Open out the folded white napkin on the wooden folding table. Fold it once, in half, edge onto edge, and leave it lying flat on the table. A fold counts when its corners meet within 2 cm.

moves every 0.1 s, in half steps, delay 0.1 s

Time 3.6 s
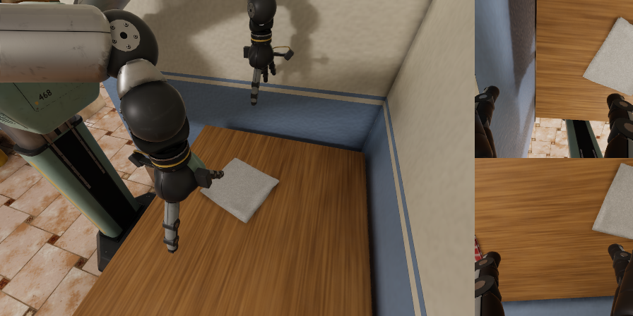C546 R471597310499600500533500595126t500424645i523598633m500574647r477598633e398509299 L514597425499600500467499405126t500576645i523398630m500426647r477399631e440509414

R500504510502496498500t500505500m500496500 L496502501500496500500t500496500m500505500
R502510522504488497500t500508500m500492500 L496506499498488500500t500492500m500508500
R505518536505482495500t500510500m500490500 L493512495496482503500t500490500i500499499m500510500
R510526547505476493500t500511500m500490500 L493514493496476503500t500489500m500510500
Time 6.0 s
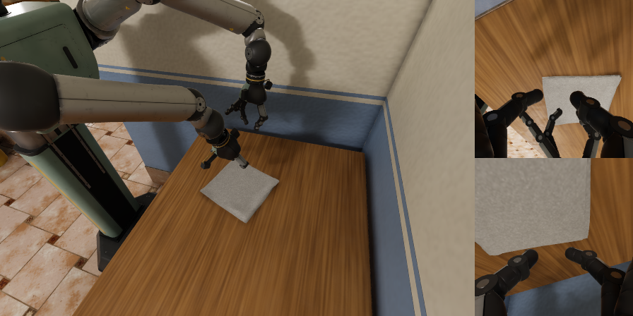C546 R491642386524592531427496569033t500472644i523600632m500523646r477600632e420536321 L504623412488598485572498431033t500528645i523400632m500478646r477400631e444517414

R508524541502488491500i500503497r500503497 L490512492500486502500i500496497r500497497e505516497
R506518531500490492500 L493510493500490502500r500497498e505518497
R502510520t500501500 L493506495500494502500i500498498
R500502508500498498500 Lr500497497
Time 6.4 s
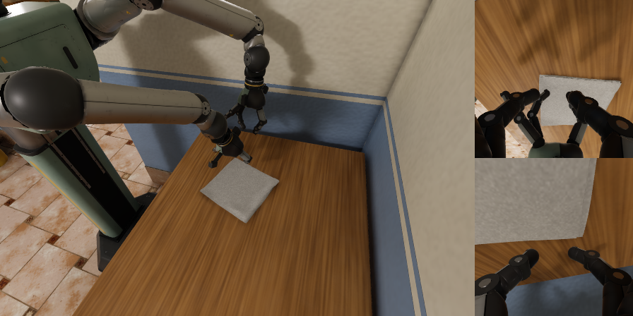C546 R493647395526590534421500562034t500473645i523603629m500525646r477603629e423542328 L503626410488598484579500438034t500527645i523398629m500475646r477399631e445519413

Lr500498498
hold
L498498500
hold
R498496498
R495496497 L496496501
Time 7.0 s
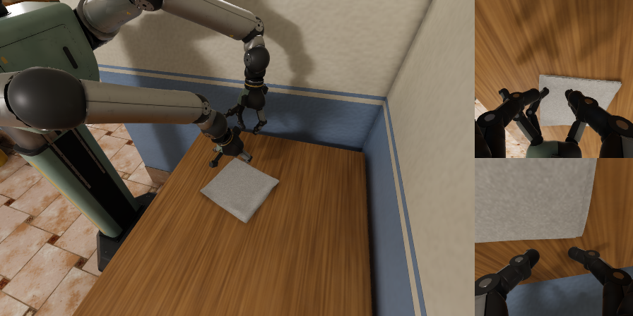C546 R493647395527590534421500561034t500473645i523603629m500525646r477603629e423542328 L503626410488598484579500439034t500527645i523397629m500475646r477397629e445520413

hold
hold
hold
R503508495502504500500
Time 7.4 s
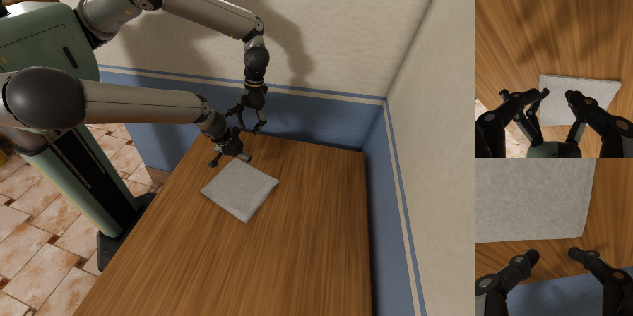C546 R493647395527590534421500561034t500473645i523603629m500525646r477603629e423542328 L503626411488598484579500439034t500527645i523397629m500475646r477397629e445520413

R507520493502508500500
R503516493
R498504498
hold
